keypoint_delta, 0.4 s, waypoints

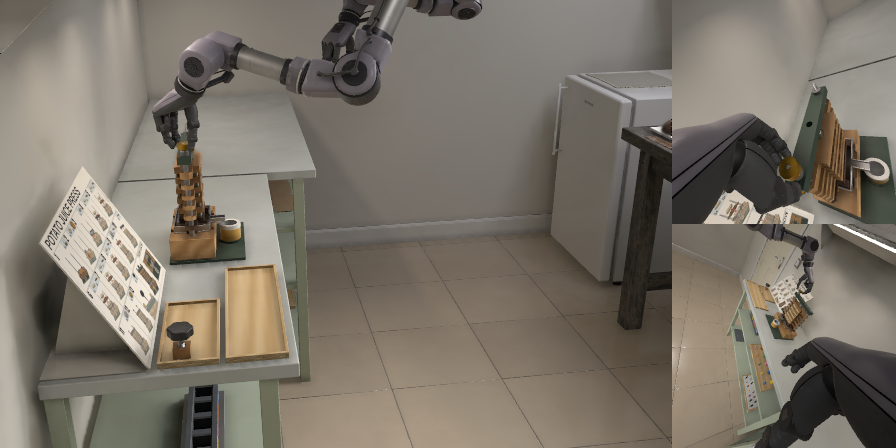R 9 429 2284, 0 100 0, -60 0 -80, 96, tips 15 -10 124, 26 103 125, 5 104 125, -11 40 66, -27 37 59. L -351 469 1656, 1 100 0, 78 -1 -62, 33, tips 17 -23 124, 23 -71 126, 5 -71 125, -12 -41 59, -27 -38 54. Base. Camera 757, -1 37 93, 100 2 0

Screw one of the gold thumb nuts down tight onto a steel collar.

R500500500499500501499500501t500500500i500500500m500500500r500500500l500500500 L501500500512501546483500455t498501500i500499499m500500501r500500507l500501505 B500500500
